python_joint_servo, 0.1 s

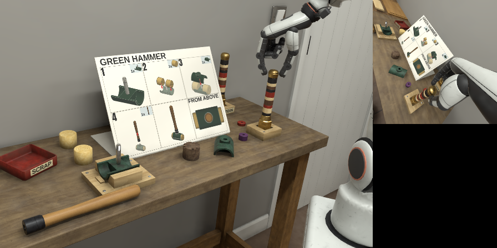R joints 66 -2 101 13 82 -101, 371 -379 228, 0 0 -100, 100 3 0, 20, tips 15 36 177, 28 92 178, 9 63 99, -14 58 89, -30 57 80. Torso joints 430. Base. Camera 242 878 561, 28 -87 -41, -94 -34 7
arm.servo_j([1.155, -0.028, 1.756, 0.226, 1.438, -1.770])
arm.gripper.move(0.020)
arm.move_thumb(0.015, 0.036, 0.177)
arm.move_index(0.028, 0.092, 0.178)
arm.move_middle(0.009, 0.063, 0.099)
arm.move_ring(-0.014, 0.058, 0.089)
arm.move_little(-0.030, 0.057, 0.080)
torso.move(0.430)
base.move(0.000, 0.000, 0.000)

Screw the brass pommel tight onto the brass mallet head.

arm.gripper.move(0.008)
arm.move_thumb(-0.001, 0.045, 0.176)
arm.move_index(0.043, 0.083, 0.177)
arm.move_little(-0.030, 0.058, 0.079)
base.move(0.000, 0.000, 0.001)
